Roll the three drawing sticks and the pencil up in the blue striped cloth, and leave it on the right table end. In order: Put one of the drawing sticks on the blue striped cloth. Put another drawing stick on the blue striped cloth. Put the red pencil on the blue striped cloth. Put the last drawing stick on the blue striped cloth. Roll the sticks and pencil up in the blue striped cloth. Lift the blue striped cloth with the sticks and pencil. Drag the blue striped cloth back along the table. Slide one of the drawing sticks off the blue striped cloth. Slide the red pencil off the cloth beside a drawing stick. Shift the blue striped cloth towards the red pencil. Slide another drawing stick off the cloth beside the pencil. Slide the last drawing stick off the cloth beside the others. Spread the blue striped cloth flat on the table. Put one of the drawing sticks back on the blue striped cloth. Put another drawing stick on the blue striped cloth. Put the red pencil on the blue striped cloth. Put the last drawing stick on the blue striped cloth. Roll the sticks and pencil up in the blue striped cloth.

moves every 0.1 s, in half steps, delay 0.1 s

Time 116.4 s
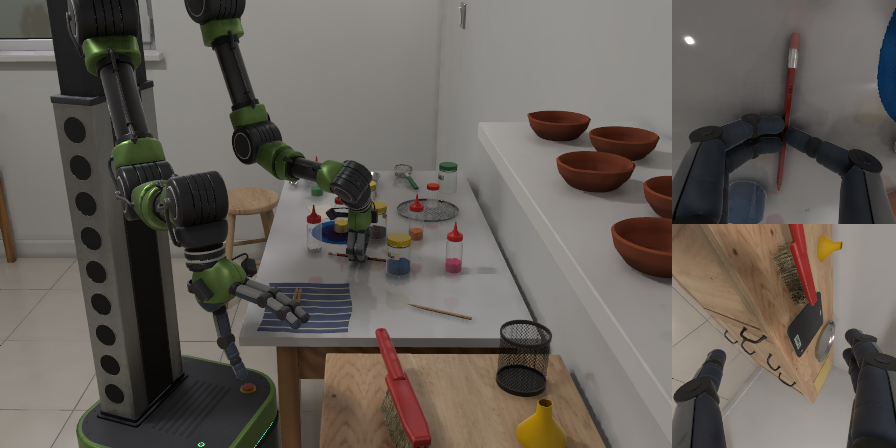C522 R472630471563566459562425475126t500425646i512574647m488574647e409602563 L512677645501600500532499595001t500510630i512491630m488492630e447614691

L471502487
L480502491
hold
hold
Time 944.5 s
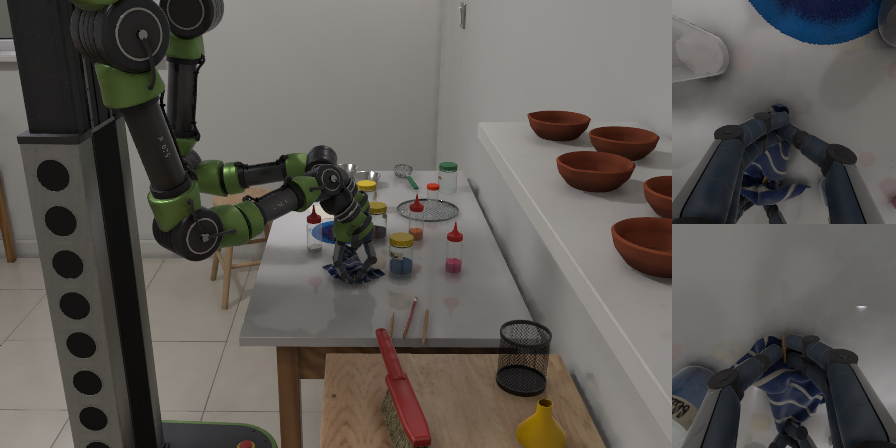C522 R508673614500600498400500490003t500489646i512510647m488509647e428619553 L507672647500600500597500523000t500502641i512497643m488493645e404620649

R499504498t500504498i500497499m500497499
R497502497i500496499
hold
Rt500504499
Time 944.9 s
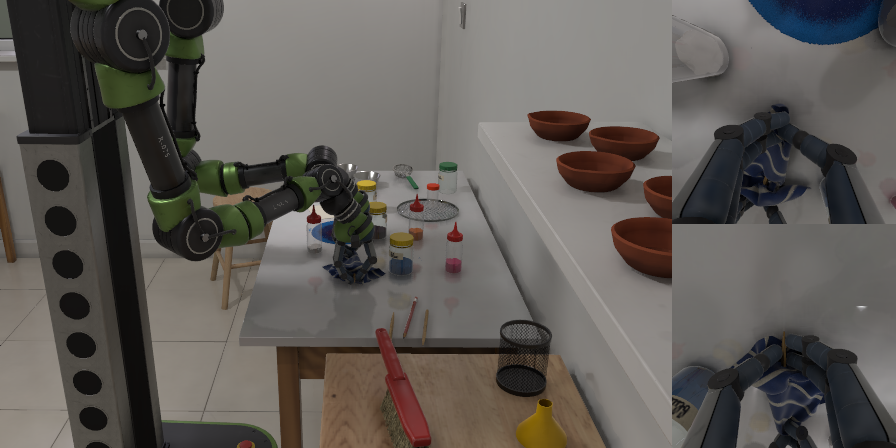C522 R508673614500600498400500490003t500490646i512509647m488509647e428619553 L507672647500600500597500523000t500502641i512497643m488493645e404620649

R497502500
hold
hold
R499500496501500502500t500506498i500496498m500496499
R498498491t500507497i500495497m500495498
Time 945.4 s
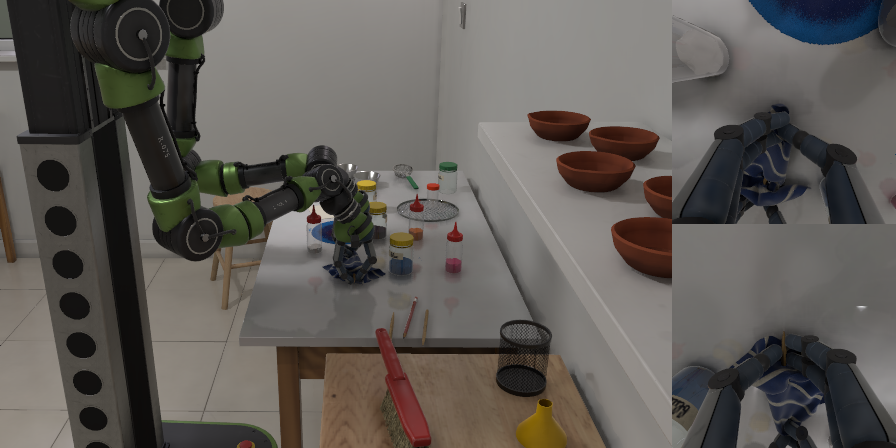C522 R508673614501600498400500490003t500490646i512509647m488508647e428619553 L507672647500600500597500523000t500502641i512497643m488493645e404620649

R500496484i500495498
R501494479
R502494470
R501496460
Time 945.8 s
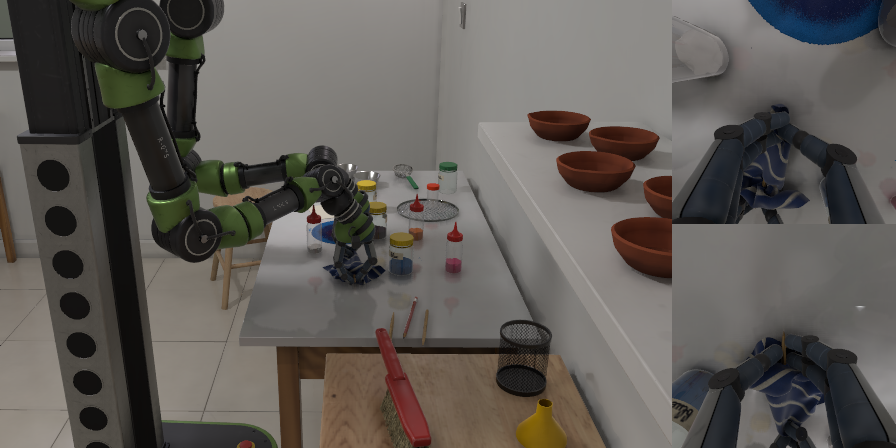C522 R508672612500600498400500490002t500490646i512509647m488509647e428619552 L507672647500600500597500523000t500502641i512497643m488493645e404620649

R502498455500502500500
R504498451
R502500449
R504502451
